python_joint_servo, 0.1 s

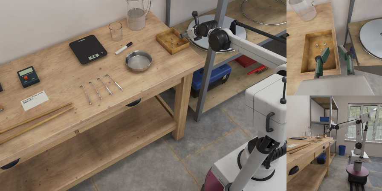R joints 5 8 107 6 40 -8, 777 -44 959, 77 1 -64, 1 -100 0, 35. Torso joints 19. Camera -201 778 1958, 55 -30 -78, -51 -86 -4
arm.servo_j([0.081, 0.142, 1.860, 0.105, 0.703, -0.134])
arm.gripper.move(0.035)
torso.move(0.019)

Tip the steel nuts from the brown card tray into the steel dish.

arm.servo_j([0.080, 0.176, 1.896, 0.113, 0.704, -0.145])
